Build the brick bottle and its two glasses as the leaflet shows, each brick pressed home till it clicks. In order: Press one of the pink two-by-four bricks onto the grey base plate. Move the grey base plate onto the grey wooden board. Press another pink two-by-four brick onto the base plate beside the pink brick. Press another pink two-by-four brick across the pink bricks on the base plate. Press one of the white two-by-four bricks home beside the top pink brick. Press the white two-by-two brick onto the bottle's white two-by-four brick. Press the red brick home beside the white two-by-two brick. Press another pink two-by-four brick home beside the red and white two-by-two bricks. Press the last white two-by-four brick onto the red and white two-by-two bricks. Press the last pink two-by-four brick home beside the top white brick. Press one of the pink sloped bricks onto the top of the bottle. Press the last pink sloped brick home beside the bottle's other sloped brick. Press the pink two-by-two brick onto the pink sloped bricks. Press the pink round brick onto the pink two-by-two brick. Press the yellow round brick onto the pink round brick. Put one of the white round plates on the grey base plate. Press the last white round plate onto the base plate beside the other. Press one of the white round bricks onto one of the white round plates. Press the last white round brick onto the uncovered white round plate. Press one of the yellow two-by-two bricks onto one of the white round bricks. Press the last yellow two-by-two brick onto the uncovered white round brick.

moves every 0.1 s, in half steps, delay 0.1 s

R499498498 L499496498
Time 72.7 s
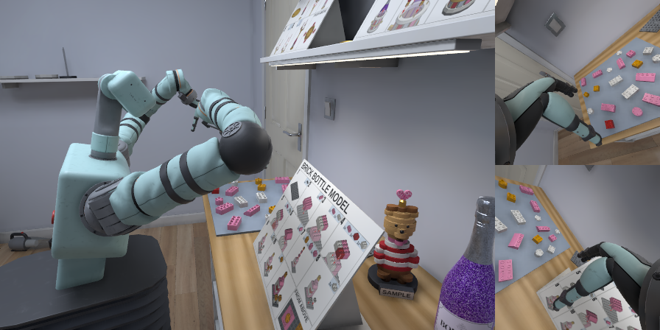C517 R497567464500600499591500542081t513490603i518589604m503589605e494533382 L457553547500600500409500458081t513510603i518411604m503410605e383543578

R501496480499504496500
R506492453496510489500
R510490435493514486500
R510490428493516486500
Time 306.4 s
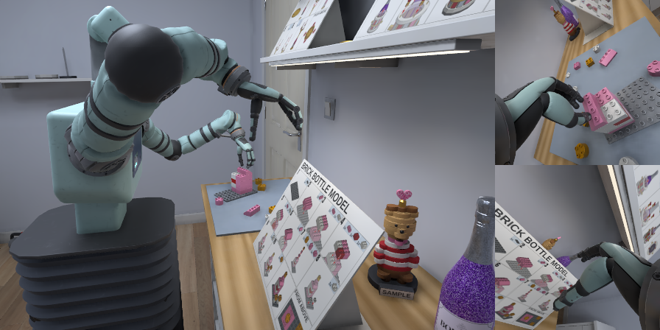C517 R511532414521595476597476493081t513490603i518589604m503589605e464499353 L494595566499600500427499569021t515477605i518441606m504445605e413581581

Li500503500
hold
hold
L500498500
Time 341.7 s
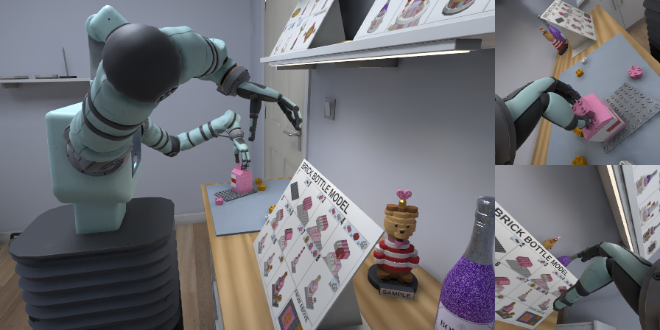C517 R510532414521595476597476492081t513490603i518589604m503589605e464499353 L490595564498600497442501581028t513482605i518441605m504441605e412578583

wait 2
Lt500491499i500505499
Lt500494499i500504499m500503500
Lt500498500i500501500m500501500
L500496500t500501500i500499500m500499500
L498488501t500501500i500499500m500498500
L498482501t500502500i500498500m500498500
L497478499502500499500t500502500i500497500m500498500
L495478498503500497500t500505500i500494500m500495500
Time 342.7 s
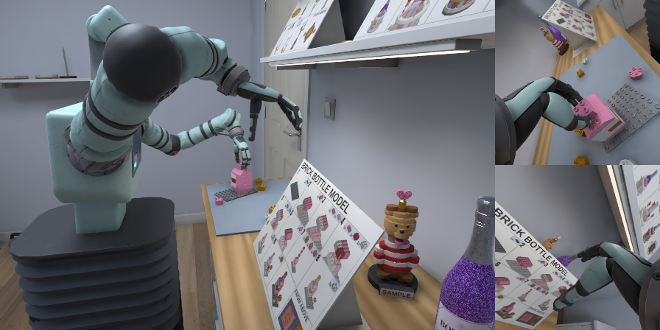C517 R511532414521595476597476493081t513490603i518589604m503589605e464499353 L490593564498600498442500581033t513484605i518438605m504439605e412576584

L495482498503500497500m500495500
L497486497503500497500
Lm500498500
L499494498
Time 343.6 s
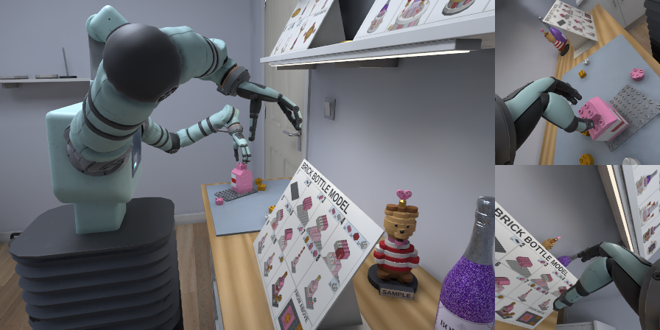C517 R510532414521595476597476492081t513490603i518589604m503589605e464499353 L490590564500600500442500581039t513486605i518435605m504435605e412575585

Lt500495500i500505500m500505500
Lt500496500i500505500m500505500
Lt500496500i500505500m500505500
Lt500495500i500505500m500505500
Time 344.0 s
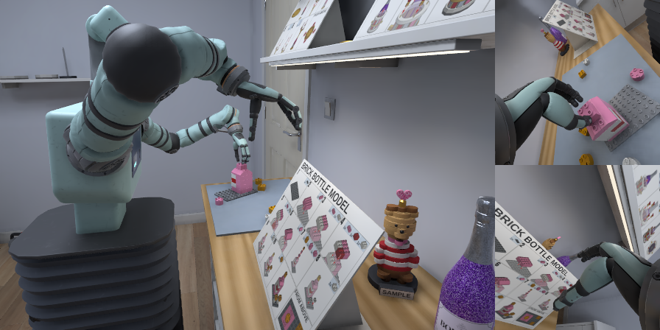C517 R510532414521595476597476492081t513490603i518589604m503589605e464499353 L490590564500600500442500581026t513480605i518441605m504442605e412575585

Lt500495500i500505500m500505500
Lt500495500i500506500m500505500
Lt500495500i500506500m500505500
Lt500495500i500506500m500505500
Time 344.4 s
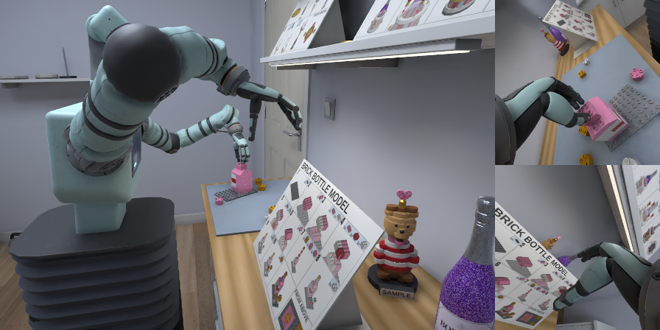C517 R510532414521595476597476492081t513490603i518589604m503589605e464499353 L490590564500600500442500581016t513476605i518447606m504447605e412575585

Lt500495500i500506500m500506500
Lt500495500i500506500m500506500
Lt500495500i500506500m500506500
Lt500494500
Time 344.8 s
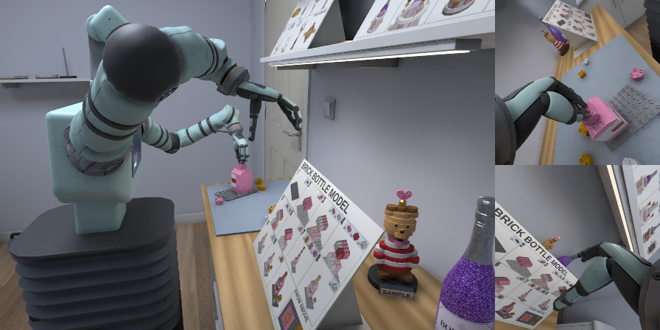C517 R510532414521595476597476492081t513490603i518589604m503589605e464499353 L490590564500600500442500581002t513469605i518455606m504455606e412575585

Lt500496499m500501499
Lt501488495i499509496m500505497
Lt503474487i498518491m501509495
Lt506464477i497526485m501513493
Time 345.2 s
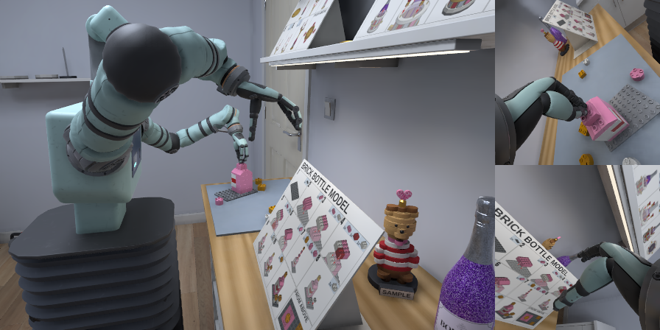C517 R510532414521595476597476492081t513490603i518589604m503589605e464499353 L490590564500600500442500581000t512464604i518458605m504459604e412575585

L497500499t507464476i497526484m500512493
L499504498
L499506498t507468477
L497508499e504512492
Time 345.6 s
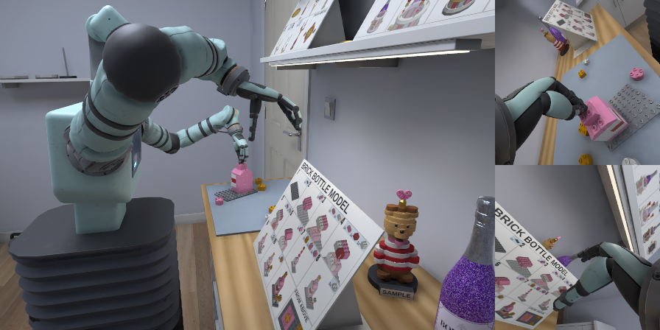C517 R510532414521595476597476492081t513490603i518589604m503589605e464499353 L490591564500600500442500581000t511459602i518462604m504460604e412576585

L498510501
L498514501t506472481i497521487m501510494
L498516501t506476485i497518489m500509495
L498518501t505480489i498515492m501507497
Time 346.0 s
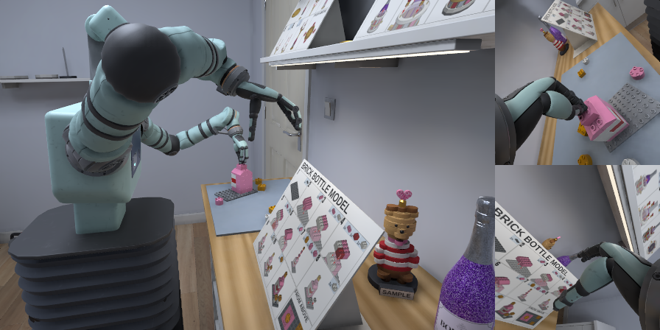C517 R510532414521595476597476492081t513490603i518589604m503589605e464499353 L490592563500600500442500581000t511459602i518462604m503461603e412577584

L498520501t504484492i498511494m501505498
L498522501t503489495i498508496m500503499
Lt502494498i499505498m500501500
Lt502498499i499502499m499500500
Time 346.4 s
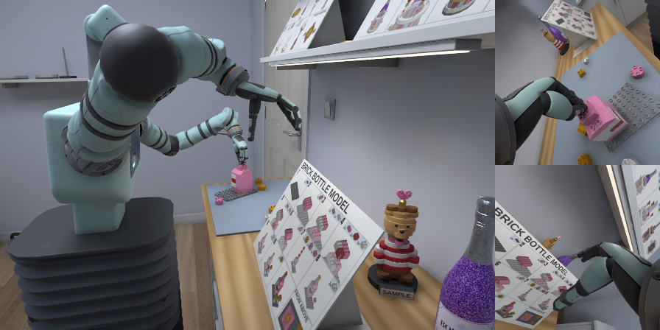C517 R510532414521595476597476492081t513490603i518589604m503589605e464499353 L489592563501600500442501581000t511461603i518462604m504461603e412578584

Lt502498499
Li500502499m500500501
Li500502499
hold
L499520503
L501510502
